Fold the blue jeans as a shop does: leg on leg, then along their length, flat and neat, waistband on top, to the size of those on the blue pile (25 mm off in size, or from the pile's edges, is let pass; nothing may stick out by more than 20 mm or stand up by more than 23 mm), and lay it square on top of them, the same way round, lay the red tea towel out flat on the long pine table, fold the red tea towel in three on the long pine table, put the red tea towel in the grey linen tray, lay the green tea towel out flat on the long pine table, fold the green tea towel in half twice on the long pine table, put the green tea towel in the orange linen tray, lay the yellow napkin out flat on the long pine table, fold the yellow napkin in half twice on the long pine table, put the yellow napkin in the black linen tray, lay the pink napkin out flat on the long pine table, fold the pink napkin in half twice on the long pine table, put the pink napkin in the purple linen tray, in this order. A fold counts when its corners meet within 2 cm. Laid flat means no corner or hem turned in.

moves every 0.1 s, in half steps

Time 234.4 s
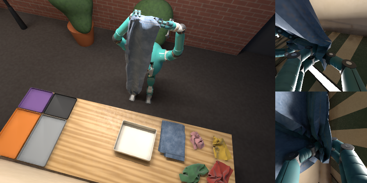C561 R514653472508441420513421559001t500491643i512510648m488510649e472751532 L547653464419453464557453433000t500507644i512492646m488496646e610753495

B492541500
B493541501
B493541501
B492541501
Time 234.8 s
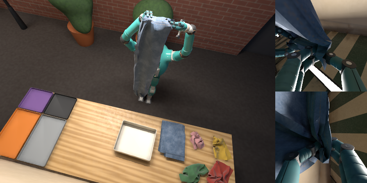C561 R532653471509441420513421559001t500491643i512510648m488510649e490751531 L566653463419453464557453433000t500507644i512492646m488496646e628753494

B492541500
B492541500
B492540501
B492540501
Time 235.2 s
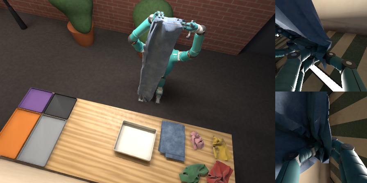C561 R551653471509441420513421559001t500491643i512510648m488510649e508751530 L585653462419453464557453433000t500507644i512492646m488496646e646753494

B492540501
B492540500
B493539501
B493538501
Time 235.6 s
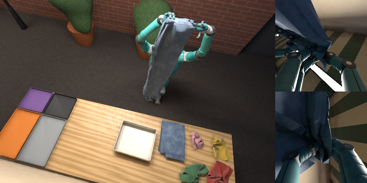C561 R569653470509441420513421559001t500491643i512510648m488510649e526751530 L602653462419453464557453433000t500507644i512492646m488496646e664753494

B493537501
B493537500
B493537500
B493536500
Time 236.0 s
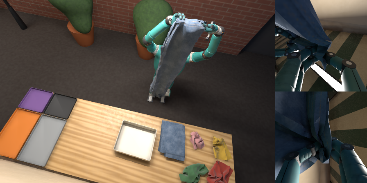C561 R585653469509441420513421559001t500491643i512510648m488510649e542751529 L619653461419453464557453433000t500507644i512492646m488496646e681753493

B493534501
B494533501
B494532501
B494532500
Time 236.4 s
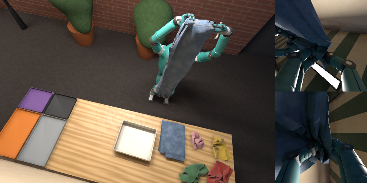C561 R600653469509441420513421559001t500491643i512510648m488510649e557751528 L634653461419453464558453433000t500507644i512492646m488496646e696753493

B494531500
B494529500
B495527501
B495526501
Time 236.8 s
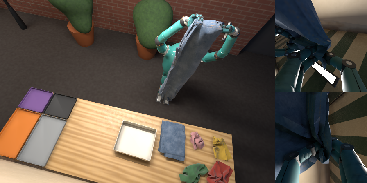C561 R614653469509441420513421559001t500491643i512510648m488510649e570751528 L647653461420453464558453433000t500507644i512492646m488496646e709753493

B495525500
B495524500
B496523500
B496521501
